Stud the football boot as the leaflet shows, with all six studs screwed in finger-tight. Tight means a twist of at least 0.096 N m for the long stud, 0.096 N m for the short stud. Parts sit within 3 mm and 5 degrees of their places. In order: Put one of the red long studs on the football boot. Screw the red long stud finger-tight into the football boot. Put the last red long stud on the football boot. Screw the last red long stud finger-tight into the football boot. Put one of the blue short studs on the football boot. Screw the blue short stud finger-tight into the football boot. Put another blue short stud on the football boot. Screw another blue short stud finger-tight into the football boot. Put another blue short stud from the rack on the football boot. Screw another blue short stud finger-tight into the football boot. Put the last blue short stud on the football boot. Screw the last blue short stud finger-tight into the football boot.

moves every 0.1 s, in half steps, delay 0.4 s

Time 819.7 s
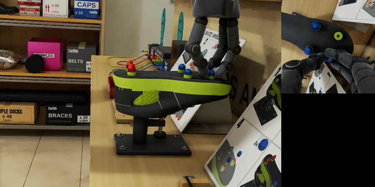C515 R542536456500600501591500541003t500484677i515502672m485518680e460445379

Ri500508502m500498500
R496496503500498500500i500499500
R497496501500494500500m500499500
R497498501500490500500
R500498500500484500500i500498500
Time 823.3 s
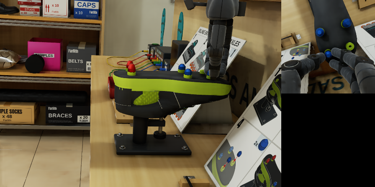C515 R545536456500600501525499597010t500482677i515516679m485513678e455440385

R496498503500502500500t500521491i500482493m500487494
R496498503500506500500m500490496
R498496504500510500500
R498496504500510500500t500518492i500481493
R498496504500510500500
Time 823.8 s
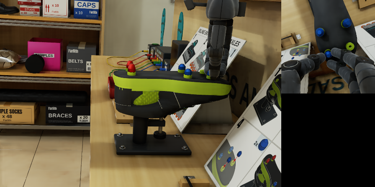C515 R545536456500600501525500597005t500483676i515515678m485506676e455440385

R496496503500510500500
R496498503500510500500
R496498503498510499500
R498498504498510499500e501500503
R498498504500510500500
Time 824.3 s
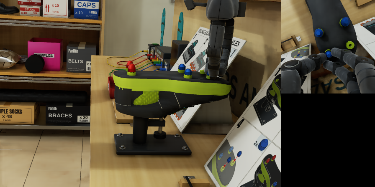C515 R544536455500600501532499595000t500485676i515515679m485498673e456440385

R496498503500510500500
R496498503500510500500
R498498504500510500500
R498498504500510500500
R496498503500510500500
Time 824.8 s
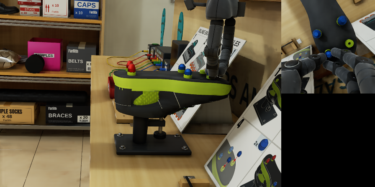C515 R544536455500600500540500592000t500485676i515515679m485498673e456440384

R496498503500510500500
hold
R498498504498504499500
R498498504498504499500
R498498504500506500500
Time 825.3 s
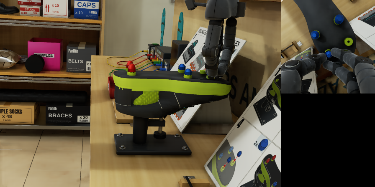C515 R544536455500600501548499588000t500485676i515515679m485498673e457441383

hold
R498498504500504500500
hold
R498498504498504499500
hold
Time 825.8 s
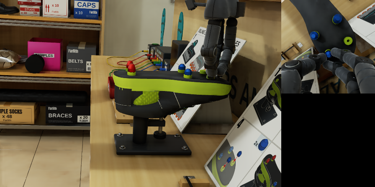C515 R544536455500600501552500586000t500485676i515515679m485498673e457441383

R498498504500506500500
hold
R498498504500504500500
R498498504500504500500t500516493i500481492
R498498504500504500500
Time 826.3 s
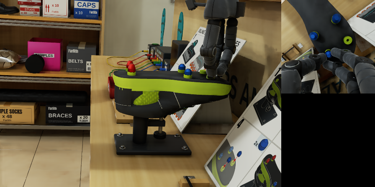C515 R544536455500600500553500585000t500485676i515515679m485498673e457442383

R498498504500504500500
R498498504498506499500
hold
R498498504501504498500
hold
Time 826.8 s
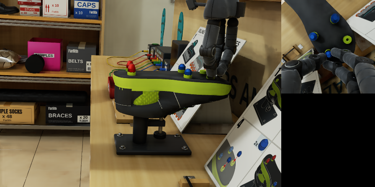C515 R544536455499600501556500583000t500485676i515515679m485498673e458442383

R499498502500502500500
hold
hold
Rt500509496i500490496m500499499
Rt500501500i500499500m500499500
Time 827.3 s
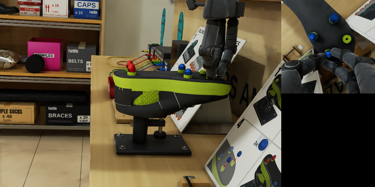C515 R544536455500600501558499581000t500485676i515515679m485498673e458442382

Rt500498500i500501500m500502500
Rt500497500i500503500m500503500
Rt500497499i500504499m500505500
Rt500492500i500508500m500515503
Rt500491500i500505500m500518504
Rt500494501i500503500m500516504
Rt500500501m500510502
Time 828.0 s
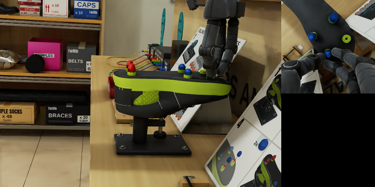C515 R544536455500600501559500581004t500482676i515517679m485500673e458442383

Rt500502500m500506501
Rm500504501
hold
R498496504
R498492504
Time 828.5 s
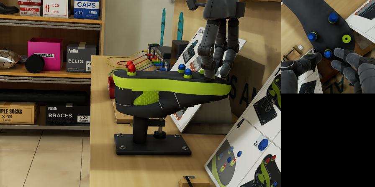C515 R544536455500600501559500581024t500475677i515523678m485519677e458442382

R496486503
R497480501
R497476501e492490512
R496472503
R495470506
R494470508
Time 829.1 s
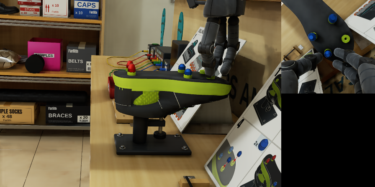C515 R544535455500600501559500581024t500476676i515523678m485522678e457442383

R496472509
R495474511
R494480513
R493484510
R495490506
